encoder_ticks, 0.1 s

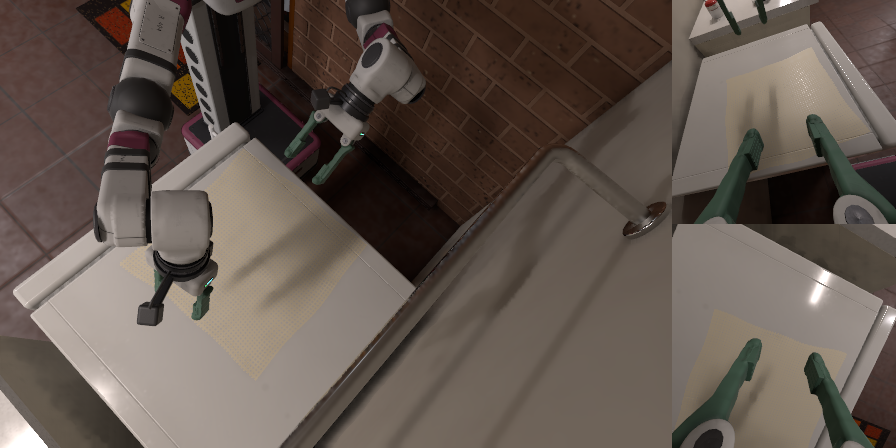R joints 69 62 36 -163 108 -137, 511 -559 1006, 5 -31 -95, -98 -18 0, 55. L joints 81 -15 38 -130 80 -51, 481 -254 1006, -2 -76 -65, -100 2 0, 55. Torso joints 654. Camera 695 -533 1669, -14 33 -93, 72 68 13
2835,2755,2463,193,3273,493,55,2967,1876,2482,568,2957,1464,55,654

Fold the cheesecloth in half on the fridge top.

2836,2756,2463,191,3274,492,55,2971,1878,2479,571,2957,1464,55,628
